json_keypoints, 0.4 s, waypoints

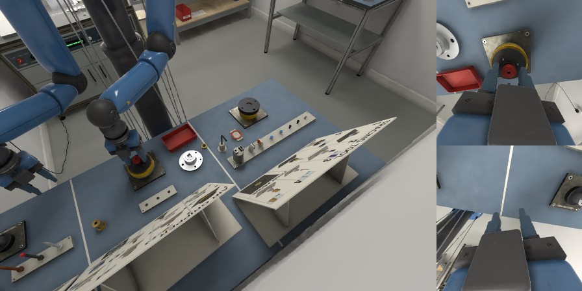R 319 -454 117, 0 1 -100, 36 -93 -1, 42. L 378 -182 86, 1 -1 -100, -36 -93 0, 45. Base. Camera 862 -121 680, -50 28 -82, 56 83 -5
{"right": {"points": [319.3, -454.5, 236.7, 307.8, -424.9, 116.9, 329.9, -482.8, 116.5]}, "left": {"points": [376.1, -180.6, 205.9, 366.1, -211.6, 86.0, 389.4, -151.4, 85.8]}, "base": [0.0, 0.0, 0.000]}

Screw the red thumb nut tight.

{"right": {"points": [319.2, -454.5, 236.9, 307.6, -424.9, 117.1, 329.7, -482.8, 116.7]}, "left": {"points": [376.2, -180.7, 205.6, 366.8, -210.0, 85.7, 388.8, -153.3, 85.5]}, "base": [0.1, 0.0, 0.000]}
